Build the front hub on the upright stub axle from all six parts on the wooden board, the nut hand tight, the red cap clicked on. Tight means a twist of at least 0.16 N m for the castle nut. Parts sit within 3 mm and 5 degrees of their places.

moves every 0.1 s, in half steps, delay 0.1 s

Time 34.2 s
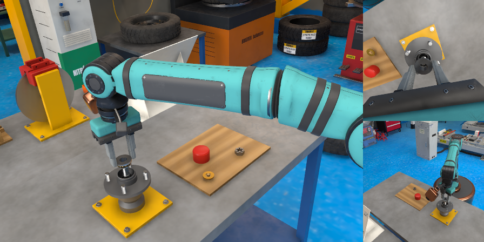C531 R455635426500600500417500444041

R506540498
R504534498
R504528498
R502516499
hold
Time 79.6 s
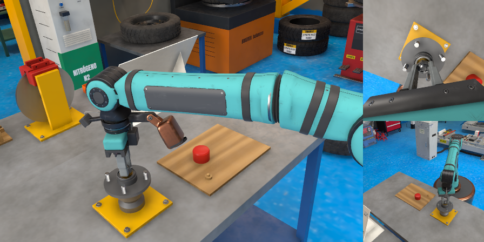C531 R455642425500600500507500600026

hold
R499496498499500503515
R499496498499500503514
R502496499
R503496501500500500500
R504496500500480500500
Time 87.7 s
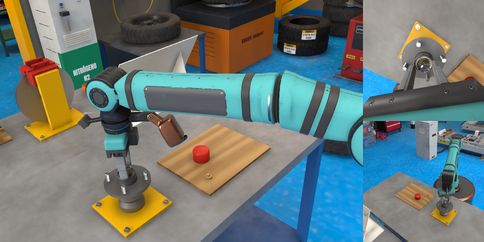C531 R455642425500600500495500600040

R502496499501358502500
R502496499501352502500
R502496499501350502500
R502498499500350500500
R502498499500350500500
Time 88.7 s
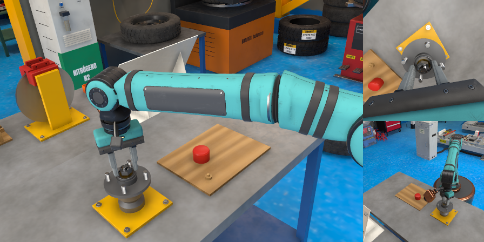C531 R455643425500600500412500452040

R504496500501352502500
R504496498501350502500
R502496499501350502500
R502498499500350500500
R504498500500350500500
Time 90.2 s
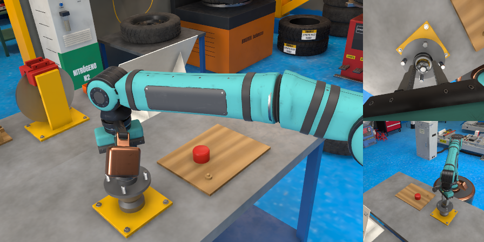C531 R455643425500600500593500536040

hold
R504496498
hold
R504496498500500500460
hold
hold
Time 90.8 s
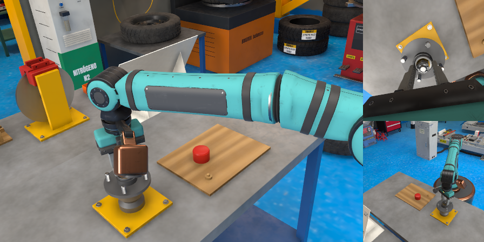C531 R455643425500600500590500544034

hold
R504496500500504500500
R504496498500538500500
R502498499500584500500
R504498498500622500500
R504498498500640500500
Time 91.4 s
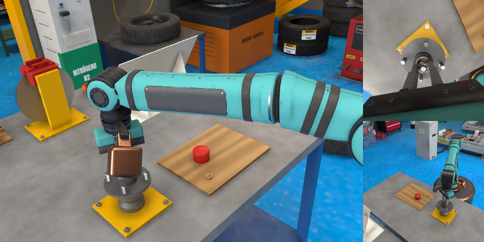C531 R455643425500600500596500528026

R504498498500648500500
R504498498498650501500
R504498498498652501500
R504498498498652501500
R504498498498652501500
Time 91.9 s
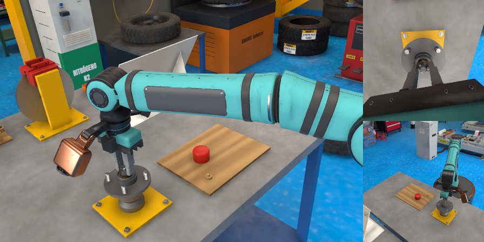C531 R455643425500600500575500434026

R504498498500652500500
R504498498500652500500
R506498498500652500500
R506498498500652500500
R506498498498652501500
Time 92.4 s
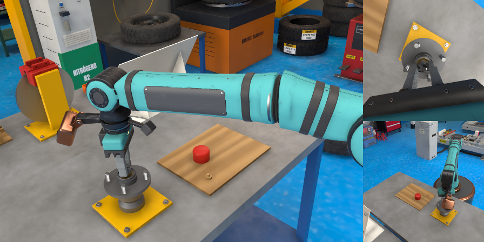C531 R455643426500600500480500402026

R506498498498650501500
R506496498498650501500
R503496497498652501500
R503496497498652501500
R503496497498652501500
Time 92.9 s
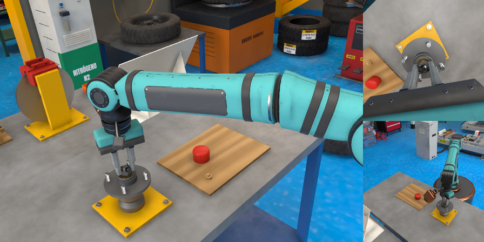C531 R455643426499600500405500467026

R503498497498652501500
R503498497498652501500
R503498497498650501500
R503498497498642501500
R503498497498630501500
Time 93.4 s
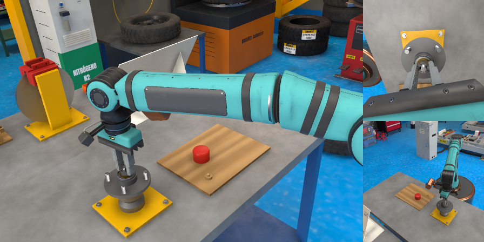C531 R455643426500600501425499566026

R503498497498610501500
R503498497498592501500
R502498499498574501500
R502496499498560501500
R502496499498542501500
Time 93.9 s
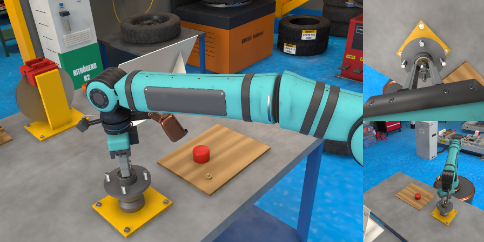C531 R455643425500600501485499599026

hold
hold
hold
hold
hold
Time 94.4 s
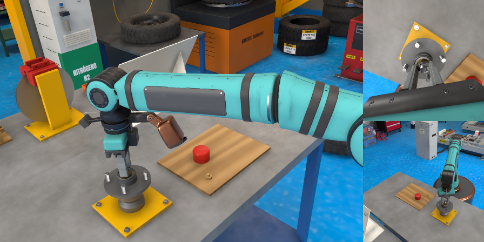C531 R455643425500600500505500600027

R504496498501506502517
hold
hold
hold
R502498499
hold
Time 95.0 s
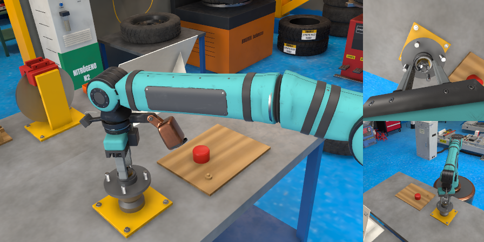C531 R455643425499600500507500600044

hold
R504480500500500500528
R511462506
R532452526
R554454549
R582466575
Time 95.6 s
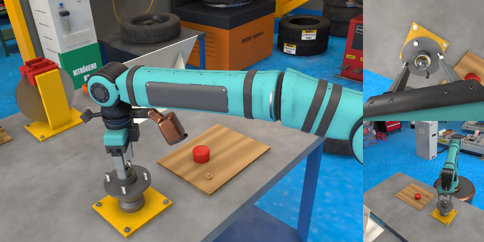C531 R456639427499600500508500600072

R603480594
R616494606
R622506610
R623516612
R623530612
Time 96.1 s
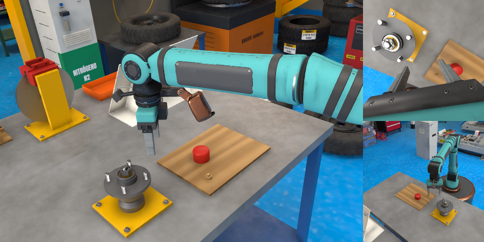C531 R475636444499600500507500600072

R622542610
R616554606
R605568593
R589578576
R561576549
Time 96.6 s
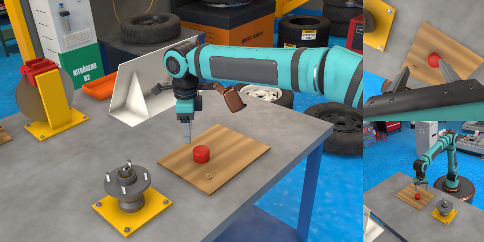C531 R498645466499600500507501600072

R535564527
R515540511
hold
hold
hold
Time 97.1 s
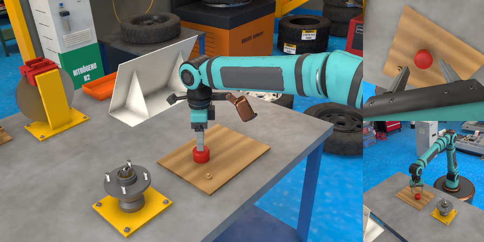C531 R505656473499600500507500600072

hold
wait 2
R502514499
R502530499
R500544500
R500550500
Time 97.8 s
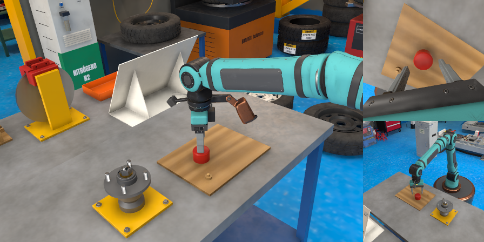C531 R505659473499600500508500600072

R500544500
R501538497
R501524497
hold
R502502499
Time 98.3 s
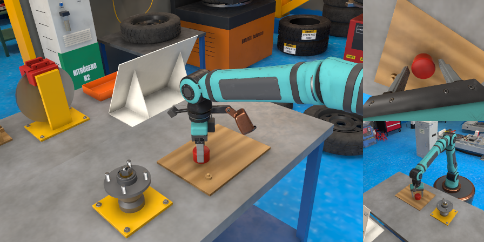C531 R505667473499600500508500600072

hold
hold
R502498499500500500460
R502498499500500500460
R502498499500500500460
R502496499500500500460
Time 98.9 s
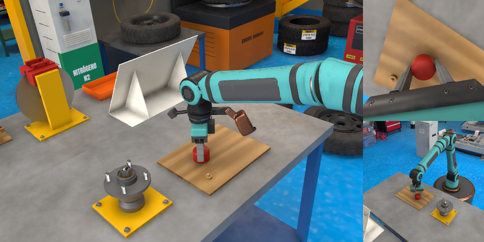C531 R505668473500600500508500600053

R502496499500500500490
R502496499500500500490
R502498499500500500490
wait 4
R499478498
R494458491500498500500
R478434477500496500500
R459420456500494500500
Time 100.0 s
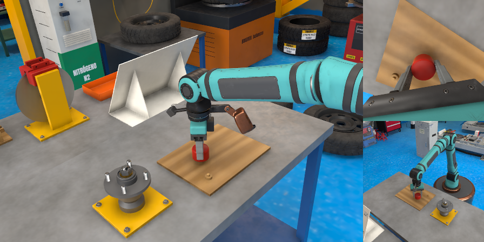C531 R504665472500600500507500600053

R436414438500492500500
R419414423500492500500
R407416415500490500500
R402418408499488503500
R399422405499488503500
